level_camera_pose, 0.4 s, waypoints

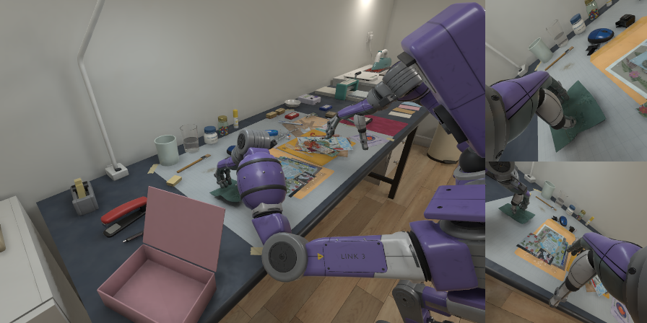R 305 353 708, 0 100 0, -71 0 71, 96, tips 15 -12 123, 21 106 124, 4 106 125, -13 107 122. L -45 490 682, 0 100 -1, 71 -1 -71, 40, tips 15 -19 125, 21 -74 125, 4 -74 125, -12 -75 122. Camera 526, -2 51 86, 100 4 0
R576588427500600500429500571096t500500500i500500500m500500500r500500500 L489623420500600499571499429040t500500500i500500500m500500500r500500500

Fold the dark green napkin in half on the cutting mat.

L488623421500600500574500433076t500519500i500480500m500480500r500481500
